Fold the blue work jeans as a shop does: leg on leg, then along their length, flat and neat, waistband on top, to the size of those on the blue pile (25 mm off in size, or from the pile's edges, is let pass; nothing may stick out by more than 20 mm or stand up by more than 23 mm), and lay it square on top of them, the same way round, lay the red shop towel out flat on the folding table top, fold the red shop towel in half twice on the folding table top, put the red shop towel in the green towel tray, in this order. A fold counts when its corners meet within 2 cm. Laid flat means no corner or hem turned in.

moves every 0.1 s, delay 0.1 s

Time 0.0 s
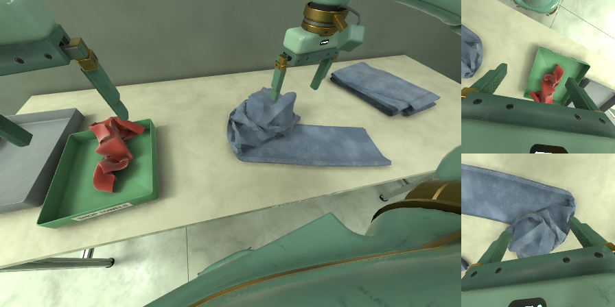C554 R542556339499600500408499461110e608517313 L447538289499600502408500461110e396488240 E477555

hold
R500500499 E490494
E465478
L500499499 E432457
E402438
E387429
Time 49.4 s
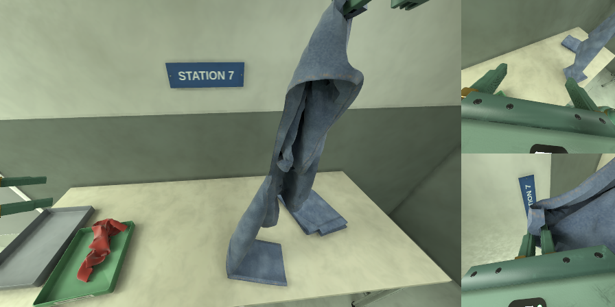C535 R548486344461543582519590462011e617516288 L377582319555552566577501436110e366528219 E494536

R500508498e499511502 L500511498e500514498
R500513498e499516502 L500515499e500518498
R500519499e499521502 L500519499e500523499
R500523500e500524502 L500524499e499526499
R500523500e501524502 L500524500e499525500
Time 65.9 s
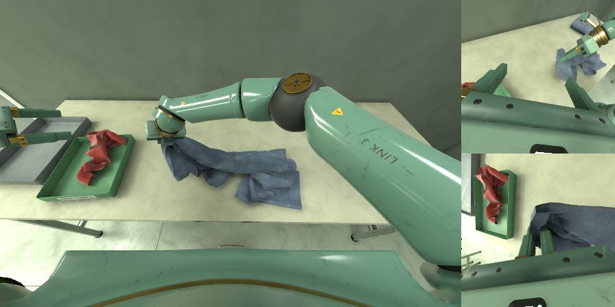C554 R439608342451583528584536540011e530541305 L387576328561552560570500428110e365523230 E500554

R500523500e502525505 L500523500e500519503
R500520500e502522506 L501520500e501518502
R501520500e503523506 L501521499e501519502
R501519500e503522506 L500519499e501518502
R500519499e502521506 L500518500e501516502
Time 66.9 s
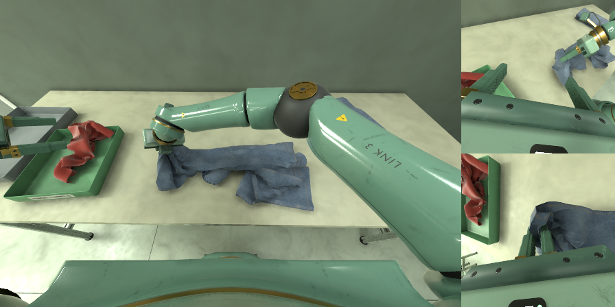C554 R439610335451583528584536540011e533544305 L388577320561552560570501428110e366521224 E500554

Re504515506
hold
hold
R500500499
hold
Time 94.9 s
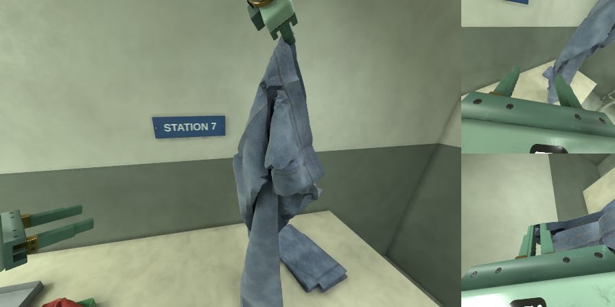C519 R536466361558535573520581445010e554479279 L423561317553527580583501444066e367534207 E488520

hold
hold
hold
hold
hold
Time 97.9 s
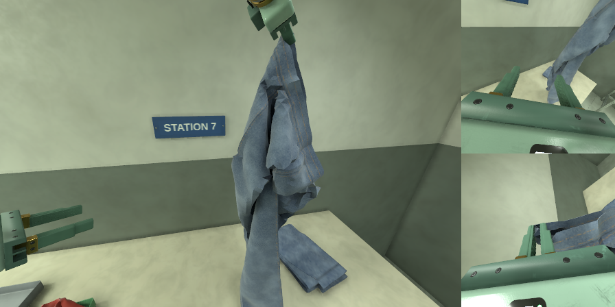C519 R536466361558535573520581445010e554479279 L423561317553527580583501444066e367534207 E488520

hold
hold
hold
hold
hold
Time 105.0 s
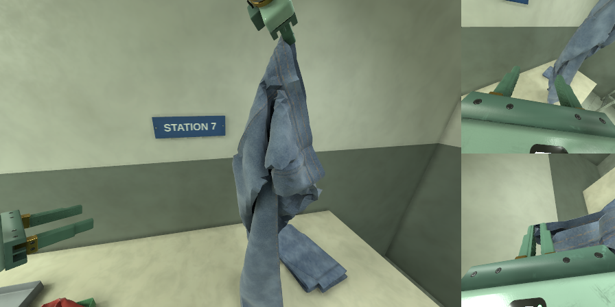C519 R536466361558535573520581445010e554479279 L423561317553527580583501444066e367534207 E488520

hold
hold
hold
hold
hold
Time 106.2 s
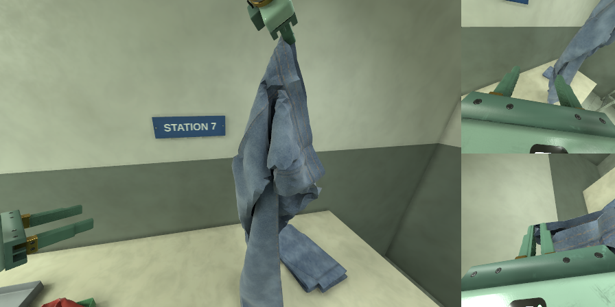C519 R536466361558535573520581445010e554479279 L423561317553527580583501444066e367534207 E488520

hold
hold
hold
hold
hold
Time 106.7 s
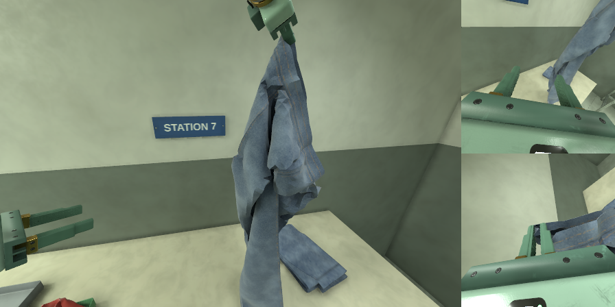C519 R536466361558535573520581445010e554479279 L423561317553527580583501444066e367534207 E488520

hold
hold
hold
hold
hold
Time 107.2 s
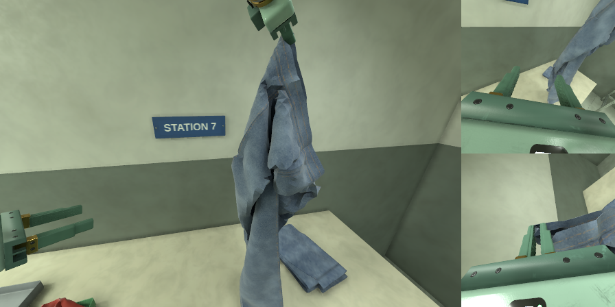C519 R536466361558535573520581445010e554479279 L423561317553527580583501444066e367534207 E488520

hold
hold
hold
hold
hold
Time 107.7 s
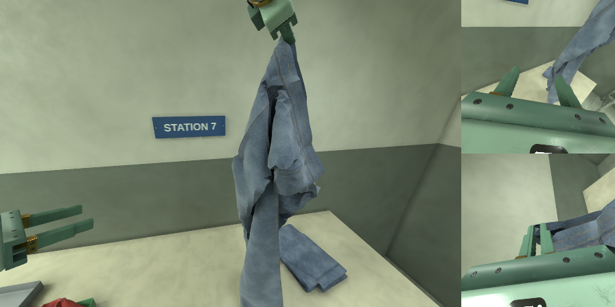C519 R536466361558535573520581445010e554479279 L423561317553527580583501444066e367534207 E488520

hold
hold
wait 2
L500498500500499499500
L498494502501497495500
L495488505502495490500
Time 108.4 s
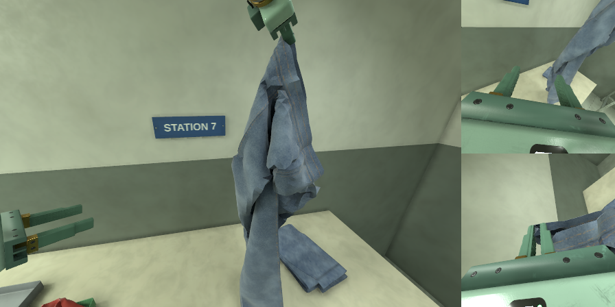C519 R536466361558535573520581445010e554479279 L423560317553525581584498446066e367535207 E488520

L491482508503492484500
L488477510503489477500
L486474512503487471500
L485473514503486467500
L485475516502486463500
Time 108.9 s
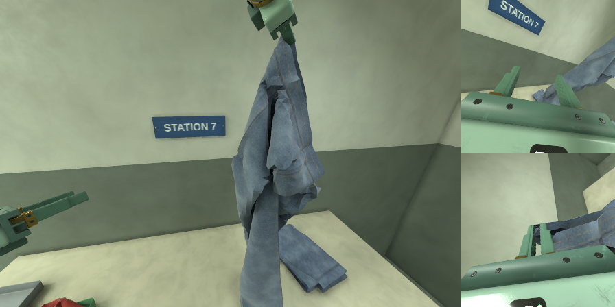C519 R536466361558535573520581445010e554479279 L417548324541500591585463462066e366548207 E488520

L487479518500487459500e501539519
L493484520497489456500
L503490521494492455500e506536536
L516497523491496457500e508531544
L531501523488499460500e512523552
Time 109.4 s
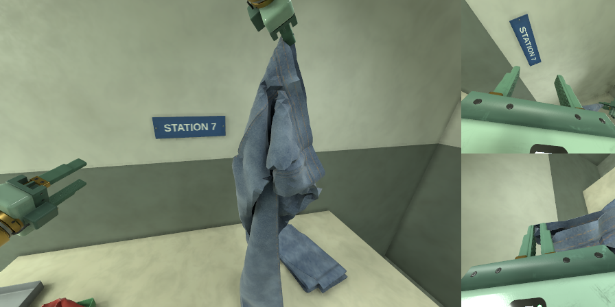C519 R536466361558535573520581445010e554479279 L415539335516484597537410479066e368567223 E488520

L548504521484503464500e516515559
L570506515481508471500e521507564
L590508505479513479500e527499568
L602508492479517486500e533489568
L602509480480518494500e536480563
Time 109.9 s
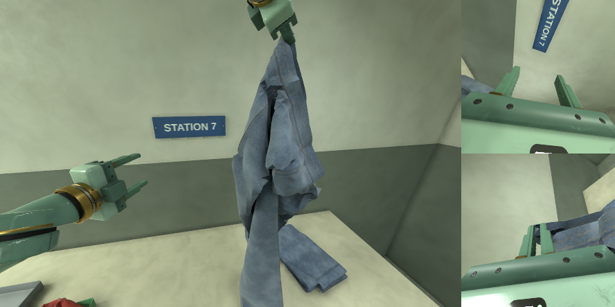C519 R536466361559535573520581445010e554479278 L453542342530508595489401512066e380569257 E488520

L593511471482516502500e538473555
L582513464484515508500
L567515462487513512500e539467539
L553516463490511514500
L539515467493508514500
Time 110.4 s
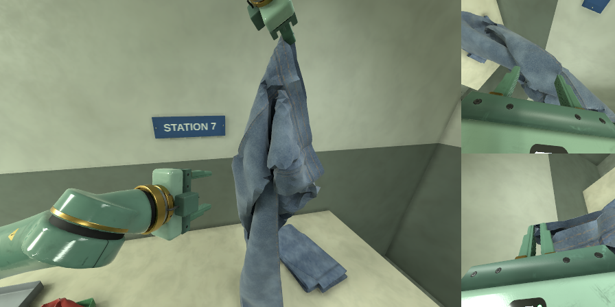C519 R536466361558535573520581445010e553479279 L494549326547537580508408538066e399554281 E488520

L528513472495506513500e526471516
Re502497500 L519511478497504511500
L511507485498503508500
L505504492
hold
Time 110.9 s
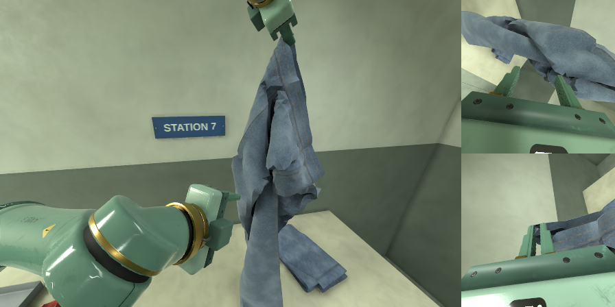C519 R536466361558535573520581445010e554479279 L504555317545550574526413542066e409545287 E488520

L499500499
hold
hold
hold
hold
hold
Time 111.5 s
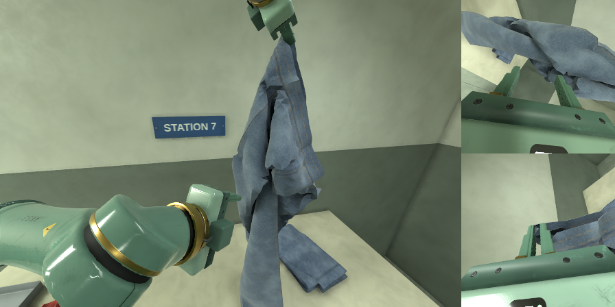C519 R536466361558535573520581445010e554479279 L504555317546550574526413542066e409545287 E488520

L500499498
L500499498
hold
hold
hold
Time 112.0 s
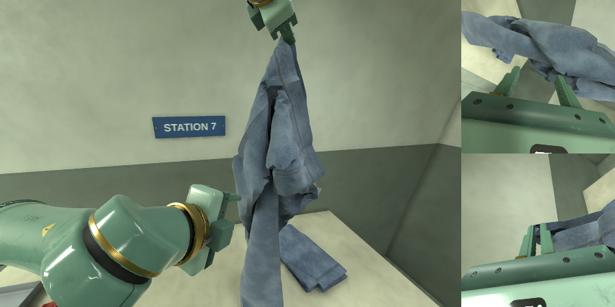C519 R536466361558535573520581445010e554479279 L504555316546550574526413542066e409545287 E488520

hold
hold
hold
R493504497499500500500
R486510495497499500500
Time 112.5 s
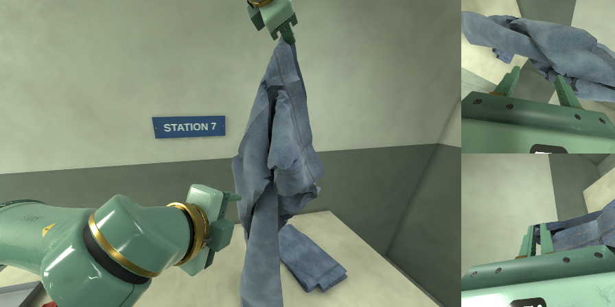C519 R536467361558535573520581445010e553479279 L504555316546550574526413542066e409545287 E488520

R482513494497499500500
R483514494497500500500
R484515494496500500500
R485514494496499500500
R485513495497499501500
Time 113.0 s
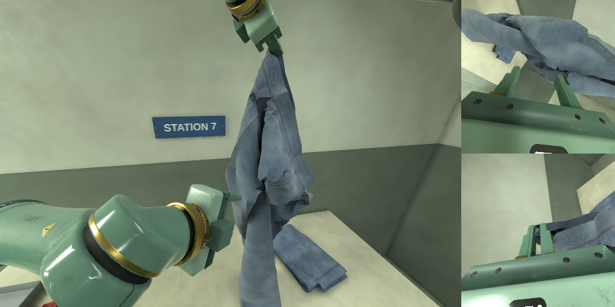C519 R527475359558540571520577440010e550480279 L504555316546550574526413542066e409545287 E488520

R485513495497499501500
R485513495496499500500
R485513495496500500500
R484513495497500500500
R484513495497499500500
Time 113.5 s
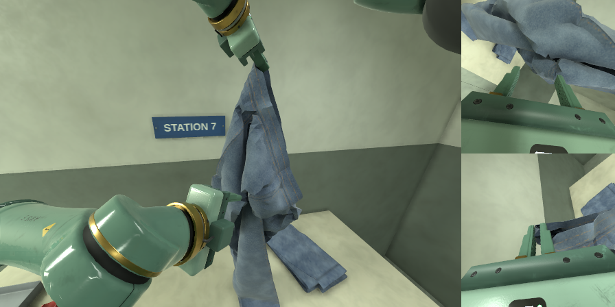C519 R519483357557545569521573435010e545481280 L504555316546550574526413542066e409545287 E488520

R484512495496499500500
R485512494496499501500
R485512494497500501500
R485512494497500500500
R484512495497499500500
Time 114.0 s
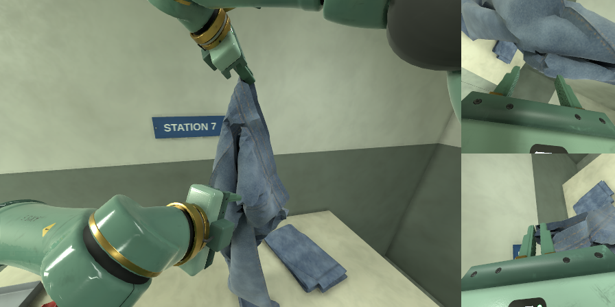C519 R511490354556550566521569430010e539483281 L504555316546550574526413542066e409545287 E488520

R484512495497499500500
R485513495496499501500
R486512495496499501500
R491507497
hold
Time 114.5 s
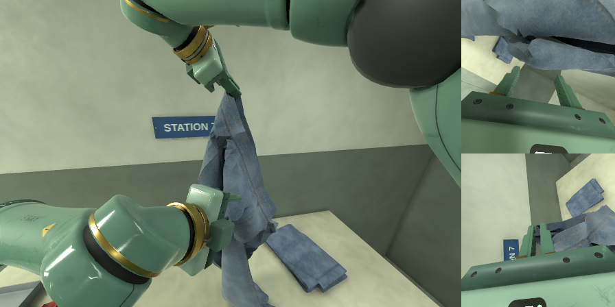C519 R503497352554555563522564426010e534486281 L504555316546550574526413542066e409545287 E488520

hold
hold
hold
hold
R500498498
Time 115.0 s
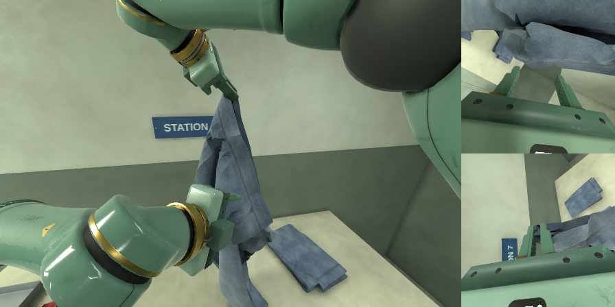C519 R503498352554555563522564426010e534486282 L504555316546550574526413542066e409545287 E488520

hold
hold
hold
hold
hold
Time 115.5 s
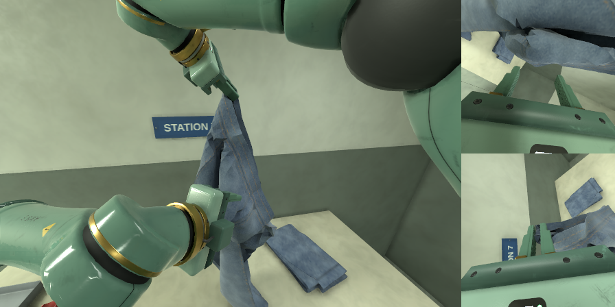C519 R503498352554555563522564426010e534486281 L504555316546550574526413542066e409545287 E488520

hold
hold
hold
hold
hold
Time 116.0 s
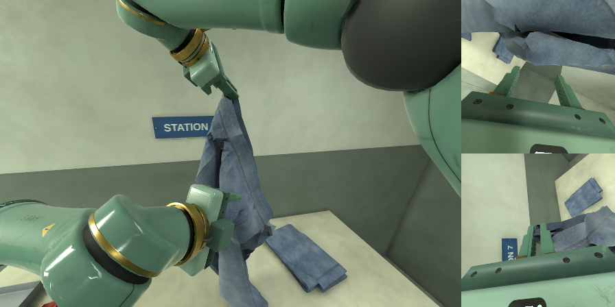C519 R503498352554555563522564426010e534486281 L504555316546550574526413542066e409545287 E488520

hold
hold
hold
hold
hold
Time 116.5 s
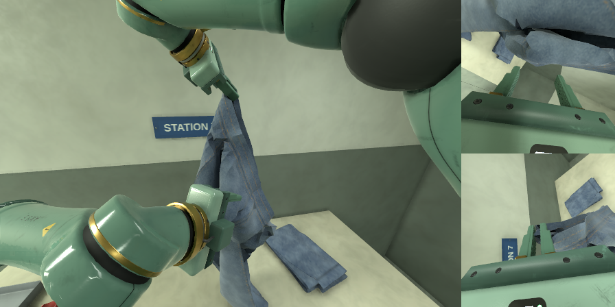C519 R503498352554555563522564426010e534486281 L504555316546550574526413542066e409545287 E488520

hold
hold
hold
hold
hold
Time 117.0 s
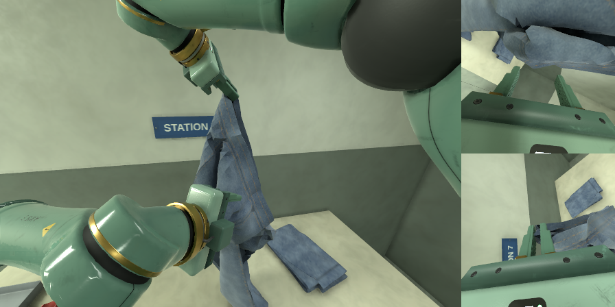C519 R503498352554555563522564426010e534486281 L504555316546550574526413542066e409545287 E488520

hold
hold
hold
hold
hold
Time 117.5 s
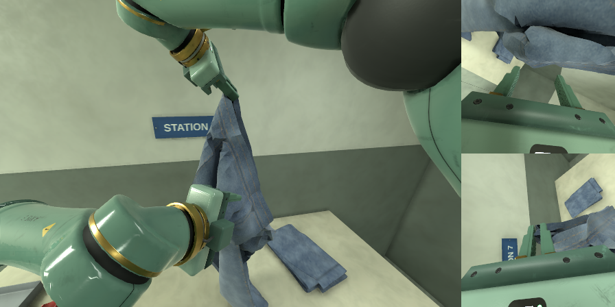C519 R503498352554555563522564426010e534486281 L504555316546550574526413542066e409545287 E488520

hold
hold
hold
hold
hold
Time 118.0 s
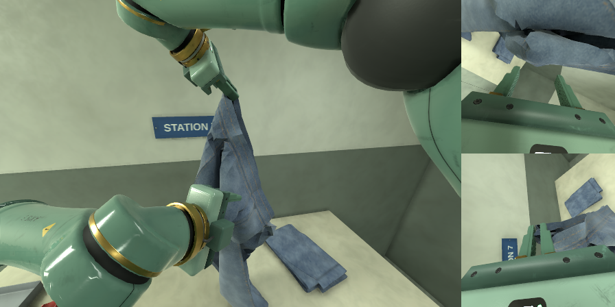C519 R503498352554555563522564426010e534486281 L504555316546550574526413542066e409545287 E488520

hold
hold
hold
hold
hold
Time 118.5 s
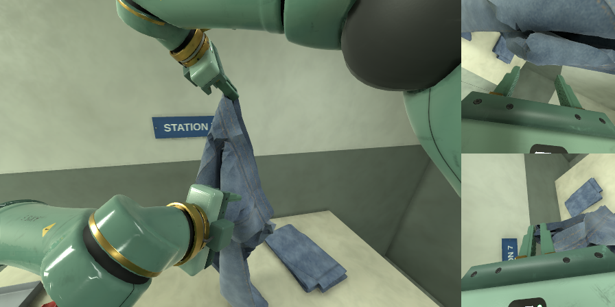C519 R503498352554555563522564426010e534486281 L504555316546550574526413542066e409545287 E488520

hold
hold
hold
hold
hold
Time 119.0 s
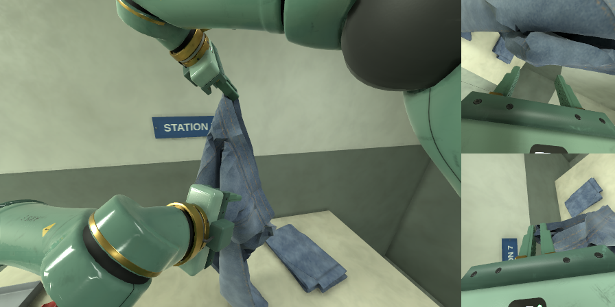C519 R503498352554555563522564426010e534486281 L504555316546550574526413542066e409545287 E488520

hold
hold
hold
hold
hold
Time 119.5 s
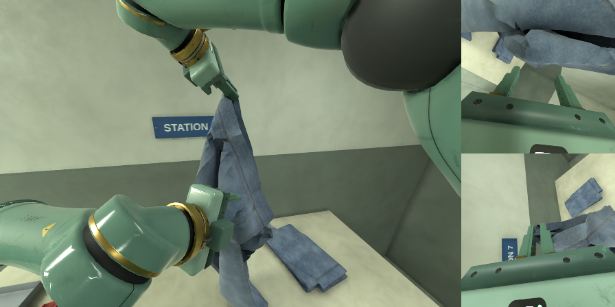C519 R503498352554555563522564426010e534486281 L504555316546550574526413542066e409545287 E488520

hold
hold
hold
hold
hold
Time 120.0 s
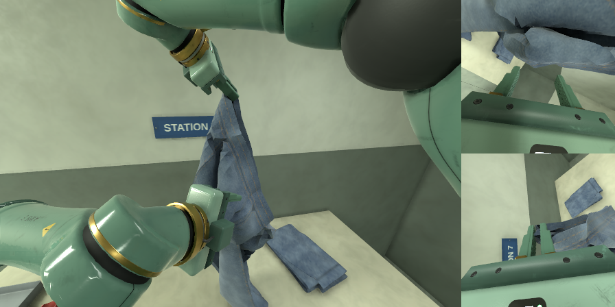C519 R503498352554555563522564426010e534486281 L504555316546550574526413542066e409545287 E488520

hold
hold
hold
hold
hold
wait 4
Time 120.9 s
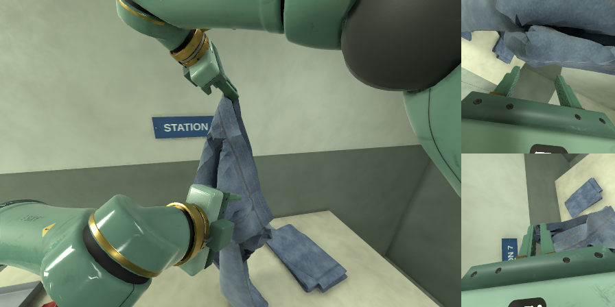C519 R503498352554555563522564426010e534486281 L504555316546550574526413542066e409545287 E488520

hold
hold
hold
hold
hold
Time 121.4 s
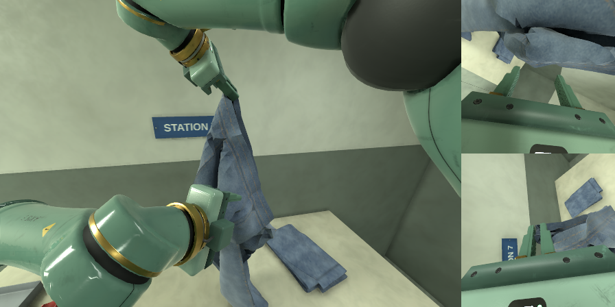C519 R503498352554555563522564426010e534486281 L504555316546550574526413542066e409545287 E488520

hold
hold
hold
hold
hold
